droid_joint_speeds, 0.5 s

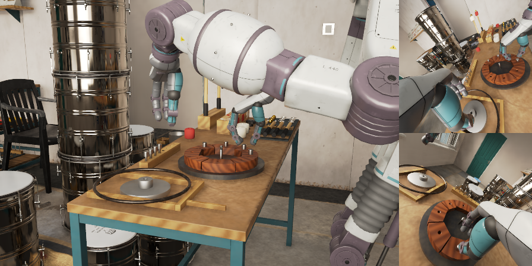R joints 21 18 -61 127 -17 -96 58, 392 79 94, 0 0 -100, 100 2 0, 25, tips 21 35 153, 34 80 155, 9 80 154. L joints 10 47 10 115 73 -81 -35, 520 400 215, 0 0 -100, -64 76 0, 50, tips 21 -23 153, 29 -93 154, 6 -93 154. Torso joints 540. Camera 103 1283 390, 34 -91 -22, -94 -35 1

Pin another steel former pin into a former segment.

[0.24, -0.11, 0.15, -0.28, 0.22, 0.08, -0.09, 0.80, 0.000, 0.000, 0.000, 0.000, 0.000, 0.000, 0.000, 0.000, 0.000, 0.00, 0.00, 0.00, 0.00, 0.00, 0.00, 0.00, 0.58, 0.000, 0.000, 0.000, 0.000, 0.000, 0.000, 0.000, 0.000, 0.000, -0.001]
